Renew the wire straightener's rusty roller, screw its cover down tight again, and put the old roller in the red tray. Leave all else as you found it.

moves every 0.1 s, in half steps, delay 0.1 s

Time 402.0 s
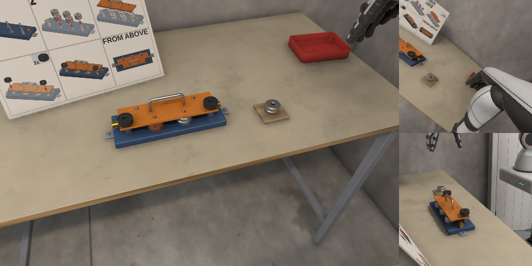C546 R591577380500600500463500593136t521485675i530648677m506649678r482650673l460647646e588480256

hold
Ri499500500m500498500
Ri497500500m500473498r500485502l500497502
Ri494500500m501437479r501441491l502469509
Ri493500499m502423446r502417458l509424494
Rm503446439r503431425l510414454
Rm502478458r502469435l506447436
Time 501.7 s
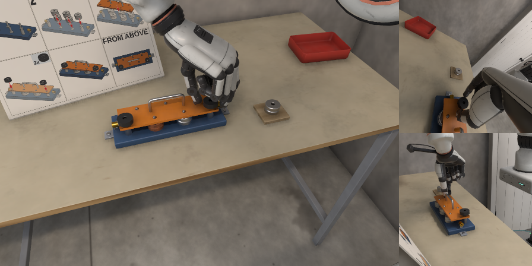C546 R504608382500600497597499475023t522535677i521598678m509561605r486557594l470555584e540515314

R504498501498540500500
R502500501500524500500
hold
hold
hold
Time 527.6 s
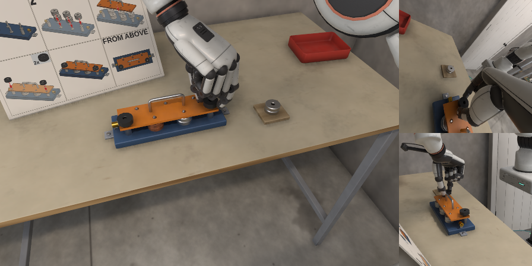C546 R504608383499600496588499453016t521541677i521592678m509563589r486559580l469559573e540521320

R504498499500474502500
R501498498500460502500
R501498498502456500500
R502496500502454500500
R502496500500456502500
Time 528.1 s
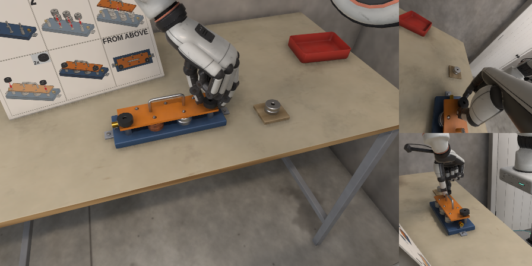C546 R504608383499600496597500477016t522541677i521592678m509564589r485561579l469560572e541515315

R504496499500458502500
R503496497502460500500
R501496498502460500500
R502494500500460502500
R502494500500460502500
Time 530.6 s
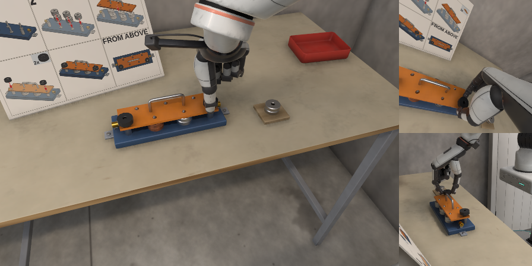C546 R504608381502600497498503600016t522541677i521592678m509564589r485561579l469560572e568486287

R502494500500500502500
hold
hold
R502498500
hold
R502496500
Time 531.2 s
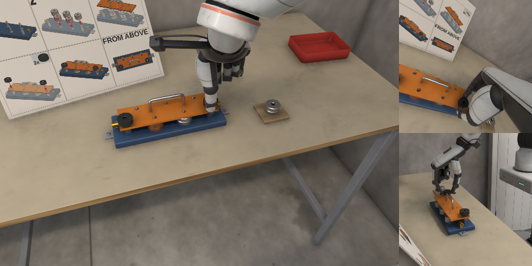C546 R504608381501600497496503600016t522541677i521592678m509564589r485561579l469560572e568486287

R502494500t499510497
hold
R502498500
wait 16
Rt500506499i501495499
Rt500501500i500499500
Rt500499500i500501500
Rt500499500i500502500
Rt500498500i500502500
Rt500498500i500503500
Rt500497500i500502500
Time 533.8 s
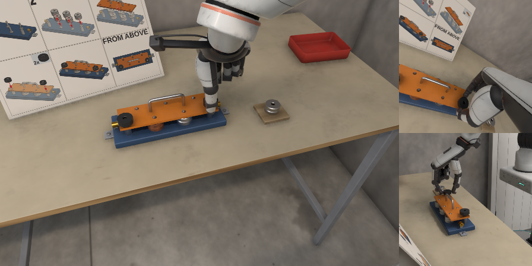C546 R504608381501600498496503600020t522538677i521595678m509564589r485561579l469560572e568486287

Rm500499505r500499502l500499502
Ri500501500m500499508r500497509l501497507
Rm500499508r500499507l501498505
Rm500501506r500499504l501498507
Rm500502505r500500503l500500504
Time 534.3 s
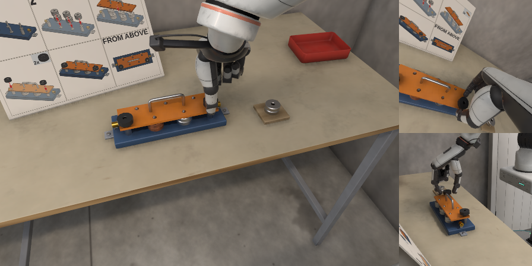C546 R504608381501600497496503600023t522536677i521598678m509563597r486559587l469557578e568486287

R501498498m500500503l500500502
Rm500500503r500500503l501500502
Rm500500503r500500503
Rt500498499i500502500m499500503r500500503
R504498499500502500500l501499501
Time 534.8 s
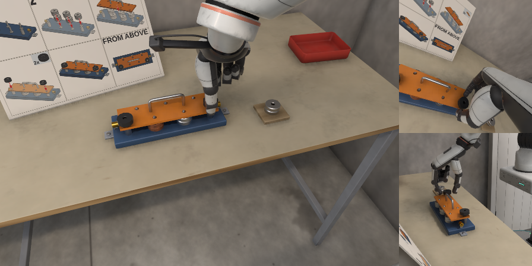C546 R504608381501600497496503600024t522536677i521598678m509563602r486558591l469557583e568486287

R504498499500506500500t500499500i500501500m500499502r500499502l500499501
R502498500500510500500l500499501
R502498500500514500500m500499501
R502498500500520500500l501500501
R502500500502524500500
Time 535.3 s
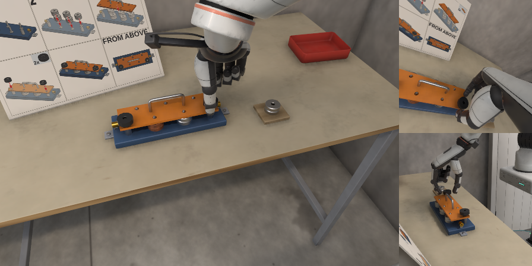C546 R504607381501600497505503600025t521534677i522599678m509562605r486557593l469555584e567486287

R502500500502528500500
R501498498500532500500
R503498497500534498500
R504500499500534498500
R502500500500534498500
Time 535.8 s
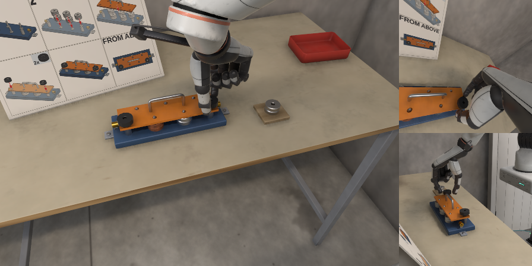C546 R504608381500600498534502594025t522534677i522599678m509562605r486557594l470555585e562488289

R501500498500536498500
R502498500502536500500
R504500499502536500500
R502500500500536498500
R502498500500536498500
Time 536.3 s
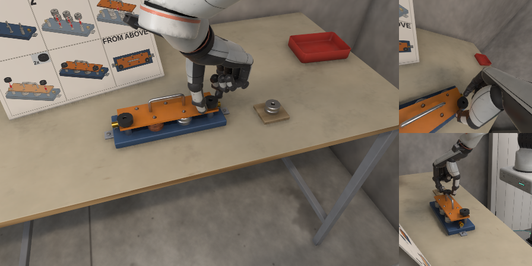C546 R504608382500600499564501577025t522534677i522599678m509562605r486557594l470555585e556492294

R502498500500536500500
R503498497500536500500
R504498499500536500500
R504500499500536500500
R504500499500534498500
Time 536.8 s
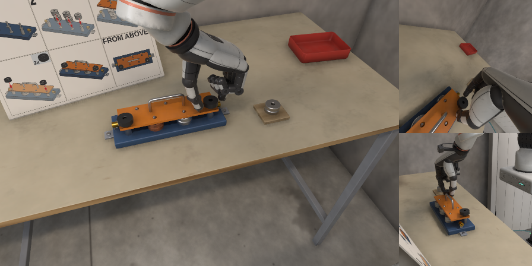C546 R504608382500600500586501550025t522534677i522599678m509562605r486557594l470555585e549498299

R502498500500534498500
R502498500500536500500
R504500499500536500500
R504500499500532500500
R504498499500528500500
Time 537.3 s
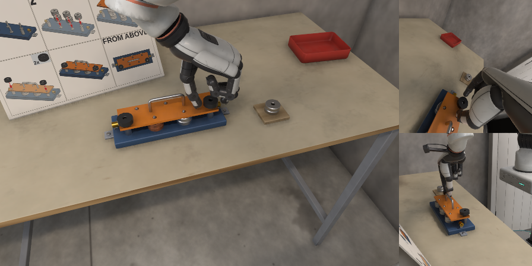C546 R504608382500600500598500518025t522534677i522599678m509562605r486557594l470555585e544504305

R504498499500526500500
R502500500500522500500
R502500500498516500500
R504498499498512500500
R504498499500508502500
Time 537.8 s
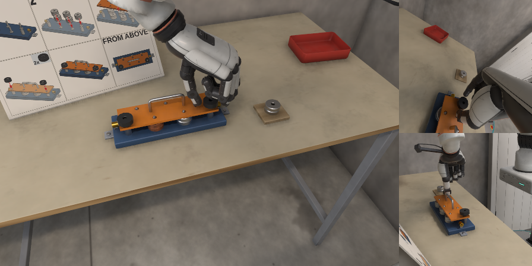C546 R504608382501600500600499498025t522534677i522599678m509562605r486557594l470555585e542509309

hold
hold
R502498500500500500500
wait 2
Rt500505500i500496500
hold
Rt500505500i500496500
